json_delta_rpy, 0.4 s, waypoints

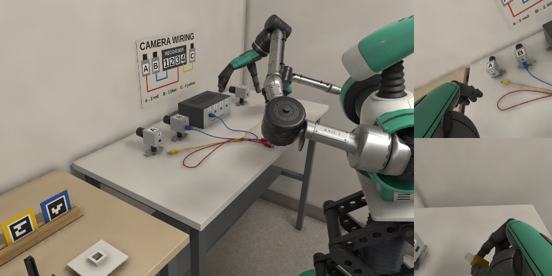R 396 -641 109, 52 -38 -76, -59 -81 0, 4, tips 16 32 124, 16 57 125, 7 45 66, -10 42 59, -22 41 53. L 491 -81 296, 0 0 -100, -100 0 0, 96, tips 15 12 123, 21 -106 124, 4 -106 125, -13 -107 122, -28 -104 102. Base. Camera 361 957 612, 20 -88 -43, -97 -23 0

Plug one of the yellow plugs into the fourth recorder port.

{"right": {"position": {"x": 26.0, "y": 23.8, "z": -38.1}, "rotation": {"roll": 0.0, "pitch": 0.1, "yaw": 6.0}, "grip": 0.00, "thumb": {"thumb_x": 0.5, "thumb_y": 5.8, "thumb_z": -1.6}, "index": {"index_x": 0.6, "index_y": -4.8, "index_z": -1.2}, "middle": {"middle_x": -0.1, "middle_y": 0.1, "middle_z": -0.7}, "ring": {"ring_x": -0.1, "ring_y": 0.0, "ring_z": -0.1}, "little": {"little_x": 0.3, "little_y": 0.0, "little_z": 0.2}}, "base": {"forward": 0.0, "left": -0.2, "turn_left": 0.0}}
